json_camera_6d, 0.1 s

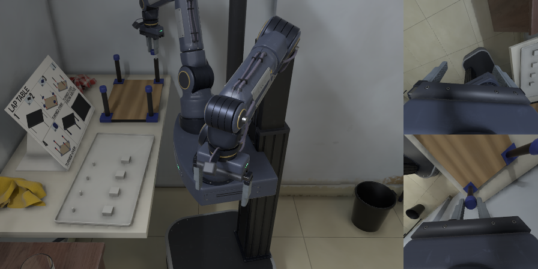R -229 -394 1783, 0 81 59, -81 -35 48, 29. L 48 138 914, 0 81 59, -89 -27 36, 110. Base. Camera 918, 0 -81 -59
{"right": {"position": [-0.229, -0.394, 1.783], "rotation": [-0.589, 0.474, -0.654, -0.808, -0.346, 0.477], "gripper": 0.029}, "left": {"position": [0.048, 0.138, 0.914], "rotation": [-0.452, 0.523, -0.723, -0.892, -0.268, 0.363], "gripper": 0.110}, "base": [0.000, 0.000, 0.000]}

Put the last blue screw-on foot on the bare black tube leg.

{"right": {"position": [-0.227, -0.394, 1.785], "rotation": [-0.589, 0.474, -0.654, -0.808, -0.346, 0.477], "gripper": 0.000}, "left": {"position": [0.047, 0.138, 0.914], "rotation": [-0.452, 0.524, -0.722, -0.892, -0.268, 0.363], "gripper": 0.110}, "base": [0.000, 0.000, 0.000]}
